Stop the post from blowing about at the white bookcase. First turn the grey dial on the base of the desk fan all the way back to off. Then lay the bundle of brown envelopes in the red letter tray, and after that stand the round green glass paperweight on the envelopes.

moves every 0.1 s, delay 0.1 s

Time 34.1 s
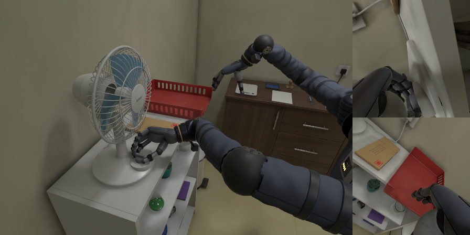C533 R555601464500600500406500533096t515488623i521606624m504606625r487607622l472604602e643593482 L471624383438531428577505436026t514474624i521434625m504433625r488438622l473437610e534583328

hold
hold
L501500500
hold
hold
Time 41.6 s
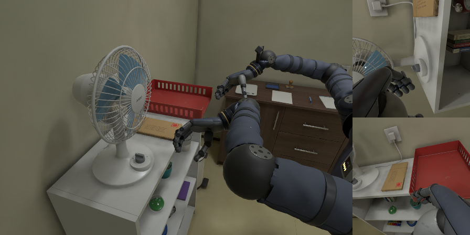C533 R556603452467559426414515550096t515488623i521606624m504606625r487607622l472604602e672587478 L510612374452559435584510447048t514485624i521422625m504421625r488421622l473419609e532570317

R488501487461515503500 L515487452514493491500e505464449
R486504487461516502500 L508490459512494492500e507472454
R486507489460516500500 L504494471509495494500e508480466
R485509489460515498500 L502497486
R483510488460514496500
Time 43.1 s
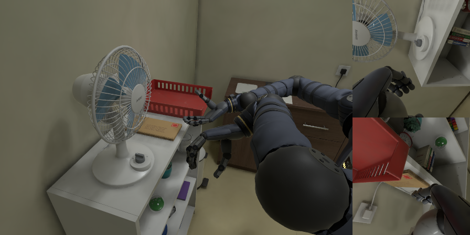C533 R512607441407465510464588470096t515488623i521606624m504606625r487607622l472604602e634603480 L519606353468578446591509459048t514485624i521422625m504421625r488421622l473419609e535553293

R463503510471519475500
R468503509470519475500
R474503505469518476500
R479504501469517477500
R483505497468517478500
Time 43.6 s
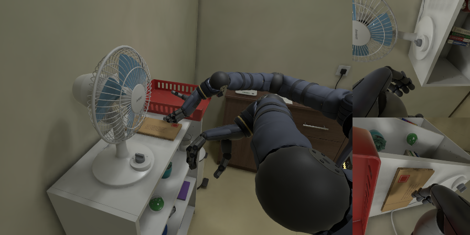C533 R493612447414524546484572432096t515488623i521606624m504606625r487607622l472604602e606596472 L519606353468578447591509459048t514485624i521422625m504421625r488421622l473419609e535553292

R484506493467517480500
R485510490466517481500
R486513489466517483500
R489515489471515486500
R491514491478512489500
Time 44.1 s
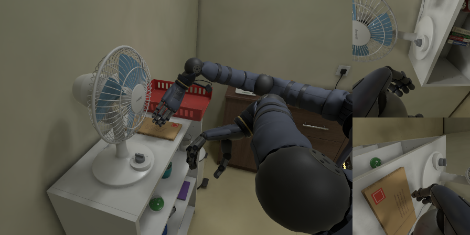C533 R486618442447578534478527406096t515488623i521606624m504606625r487607622l472604602e588594458 L519606353468578447591509459048t514485624i521422625m504421625r488421622l473419609e535553292

R494511494485508493500
R497507497491505496500
R499503499
R500501500499501500500
hold
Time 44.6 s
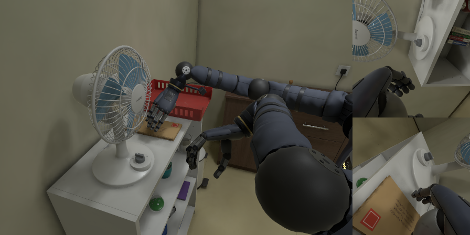C533 R484624439462591519467506406096t515488623i521606624m504606625r487607622l472604602e583595453 L519606353468578447591509459048t514485624i521422625m504421625r488421622l473419609e535553292

hold
hold
Rt500497499i500504498m500502499
Rt499489495i500513494m500508496r500505498l500502499
Rt499482489i500519488m500515490r500509495l499507495
Rt503480486i500519487m500515489r500518488l498515488
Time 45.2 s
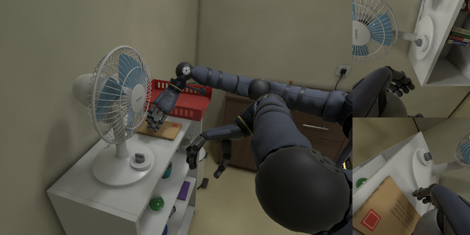C533 R484624439462590519467505406096t514481620i521613621m504612623r487610620l472606602e583596453 L519606353468578447591509459048t514485624i521422625m504421625r488421622l473419609e535553292

Rt502486488i500513488m500515488r500518486l498516485
Rm500510492
Rt497498497m500506495r500507494l500505494
Rt498500499l500504496
Ri500499501m501500500r501500500l499504495
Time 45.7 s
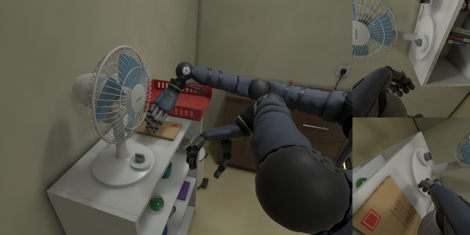C533 R484624439462590519467505406096t515464606i521630607m504630608r487630605l471620589e583596453 L519606353468578447591509459048t514485624i521422625m504421625r488421622l473419609e535553292

R500501500t501503502i500497502m500498501r500499501
R499503500t501503503i500496503m500497503r500496503l501498502
R499506501t500504504i500496503m500496504r500496504l501498503
R499509501t500503504i500496504m500496504r500495504
R498510501t500503503i500496504m500495504r500495504l501497503
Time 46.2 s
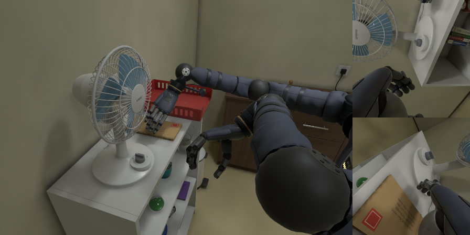C533 R484626439462590519467505406096t515468610i521625611m504626612r488627608l470622587e583596452 L519606353468578447591509459048t514485624i521422625m504421625r488421622l473419609e535553292

R498511501t500506505i500495504m500495504r500494504l501496505
R499513501t500503502i500494504m500495504r500495504l501496504
R499514500t500502501i500494504m500495504r500496504l501496504
R500511500t500501501m500496503r500497503l500497503
R500508500t500502501
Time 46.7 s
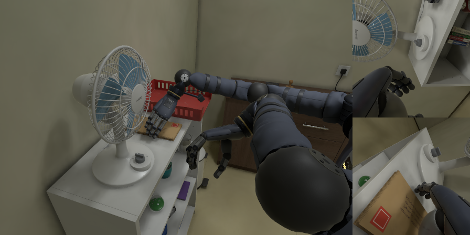C533 R483632439462590519467505406096t515473614i521617617m504619618r488619615l472615594e583599452 L519606353468578447591509459048t514485624i521422625m504421625r488421622l473419609e535553292

R500504500t500503502
Rt500503502
Rt500504502i501497502m500498501
Rt500508503i501493503m500495502r500492504l500493505
Rt500512504i501491504m500494502l500492506
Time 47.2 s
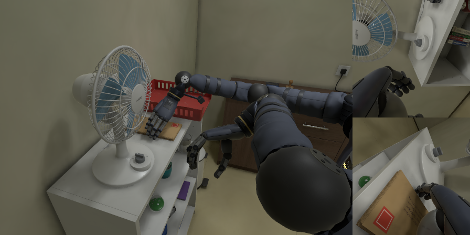C533 R483633439461590518467504406096t515478617i520616618m504616620r488617616l472614595e583601452 L519606353468578447591509459048t514485624i521422625m504421625r488421622l473419609e535553292

Rt500511504i501490504m500495502r500493504
Rt500508503m500497501
R500503502t500506502i501491504m500496501l500499501
Ri501491504r500498501l500499501
Rt500508502i501489504m500494502r500497501l500497502
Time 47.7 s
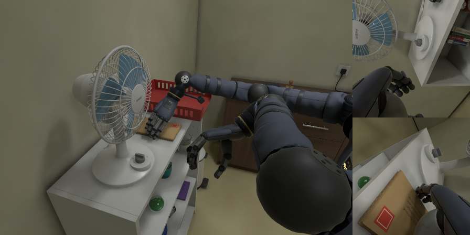C533 R483633439461590518467504406096t515486621i520613620m504612621r488609621l472606601e583601452 L519606353468578447591509459048t514485624i521422625m504421625r488421622l473419609e535553292

Rt500508502i501488505m500493503r500496501
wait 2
Rt500509502r500499500
hold
R500503502
R500501502
R500497502
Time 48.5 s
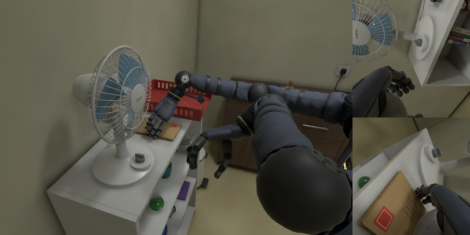C533 R483633439461590518467504406096t515487622i520613621m504611623r488606621l472604603e583601452 L519606353468578447591509459048t514485624i521422625m504421625r488421622l473419609e535553292

R500491502
R503478502501501500500
R507466502501502500500
R514460506500503500500e509481513
R518461512500503500500e514481516
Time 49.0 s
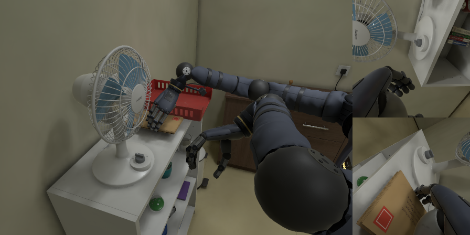C533 R485622440462590520465506406096t516486622i521612621m505611623r488606621l472604603e584597453 L519606353468578447591509459048t514485624i521422625m504421625r488421622l473419609e535553292

R521467521500503500500
R521473528500503500500
R521484536
R520488541500501500500t498509501i500490503m499495501r500499500
R521493545500502500500
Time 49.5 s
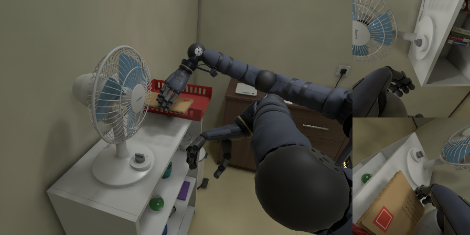C533 R495609452463590522461506408096t516486622i521612621m505611623r488606621l472604603e592590462 L519606353468578447591509459048t514485624i521422625m504421625r488421622l473419609e535553293

R521495547
R522497548
R521499547500501500500
R518506540
R515515533500501499500e510501507 Le501500500
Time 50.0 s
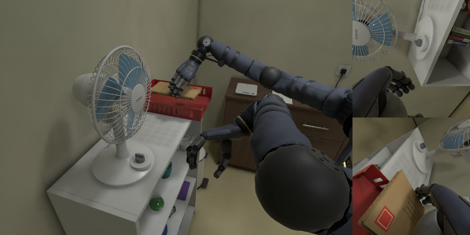C533 R507607480463590522459505409096t516487621i521612621m505611623r488605621l472604603e599588468 L519606353468578447591509459048t514485624i521422625m504421625r488421622l473419609e535553292

R512527524500501499500
R509536517
R505541509500501500500
R503539505
R502530501
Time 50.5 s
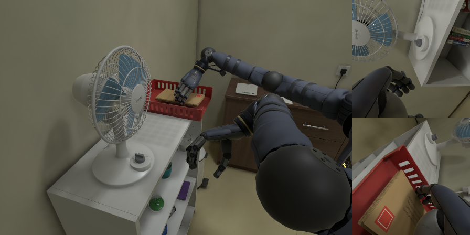C533 R512624490464591522457505410096t516487621i521612621m505611623r488605621l472604603e605595471 L519606353468578447591509459048t514485624i521422625m504421625r488421622l473419609e535553292

R501519500
R501510500
R500506500
R500503500
hold
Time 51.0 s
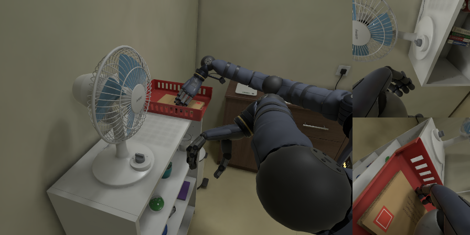C533 R512631490464590522457505410096t515487621i520612621m504611623r488605621l472604603e606600471 L519606353468578447591509459048t514485624i521422625m504421625r488421622l473419609e535553292

hold
R499500500500500500500
hold
hold
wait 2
Rt499505501i500493503m501496501
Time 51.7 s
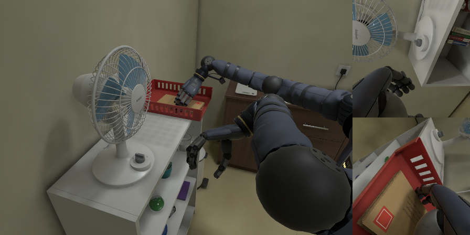C533 R512631490463590522457504410096t515486621i521613621m505611623r488605621l472604603e606600471 L519606353468578447591509459048t514485624i521422625m504421625r488421622l473419609e535553292

Rt500501500i500498501m500499500
Rt500499499i500501499m500501499r500501500l500501500
Rt500498498i500502498m500503498r500503500l500502499
Rt500497498i500503497m500504497r500504499l500504497
Rt500495498i500505497m500505496r500507497l500506496
Rt497495499i500502499m500504498r500510494l501506496
Rt497496499r500509495
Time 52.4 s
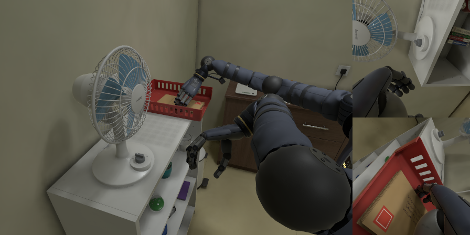C533 R512632490463590522457505410096t515481618i521617617m504617619r487611619l472607601e606600471 L519606353468578447591509459048t514485624i521422625m504421625r488421622l473419609e535553292

Rt498497499l500505496
Rt499498499l499505496
Rm500499500
hold
Rt501499500
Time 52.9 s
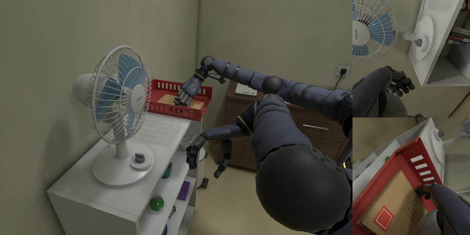C533 R512632490463590522457505410096t512477617i521617617m504617619r487618615l472614595e606600471 L519606353468578447591509459048t514485624i521422625m504421625r488421622l473419609e535553292

R501498500t502499499l500501499
R501492500501500500500t502500499
R503484499t502501500r500499500
R511474495500502501500l500501499
R522468491500504502500t500501501r500498501l499500500
R533466488500505503500t500504502i500498501m500498501
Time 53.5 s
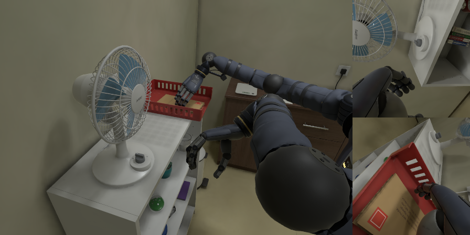C533 R514625489463590523456505410096t515477617i521617617m504617619r487617615l472613596e609598473 L519606353468578447591509459048t514485624i521422625m504421625r488421622l473419609e535553292

R538467485500505504500t500502501i500497502m500497502r500498501l499500500
R539469483500505504500t500502501i500499501m500499500
R535474481500505503500t500498499m500499500l501500500e543493510
R529481478500505503500t500501500i500499500m500499500r500499501l500500499e537492507
R523490476500505503500t500498499i501499501m499500500r500500501l500499500
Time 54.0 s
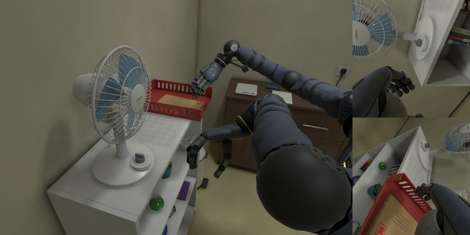C533 R532608481460587528447503415096t515480618i521615619m504615620r488615616l472611598e632596481 L519606353468578446591509459048t514485624i521422625m504421625r488421622l473419609e535553292

R517499473499504502500t500501501m500501500r500498502
R511507471499503502500t500505502i500497501m500499500r500497502l499500500
R504515468500503502500t500504502i500497502m500497503
R498522466500503502500i500497502m500499501r500498501
R492529463t500498499i500501500
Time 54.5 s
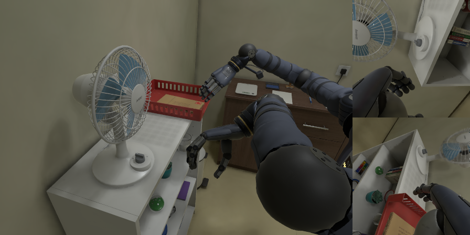C533 R540609467458585532441501419096t515483620i521612620m504614621r488612619l472607601e644596482 L519606353468578446591509459048t514485624i521422625m504421625r488421622l473419609e535553292

R489534461500502501500t501500500i500498501m500499500r500498501l500501499
R488536460500502501500t500505501i500496501m500497501
R488536461500502502500t500503502i500496502m500495503r500498501l499500500
R489536461t500500501i500499501m500501500l499501499
R489536460500501502500t500502501i500498501m500500499r500498501l499501500e480517495
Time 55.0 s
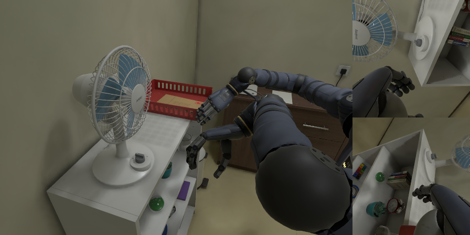C533 R535627446458584533437499422096t515485621i521608622m504611622r488610620l473605602e639602481 L519606353468578447591509459048t514485624i521422625m504421625r488421622l473419609e535553292

R488536460500502502500t500502502i500498501m500497502
R487536462t500503501i500498501m500498501r500498501l500501500
R485537464500501501500t500498499i500501500m500501500
R483537466500502501500t500501501i500501500m499500500r500498501l500498501
R481538468500502502500t500505502i500498501m500498501
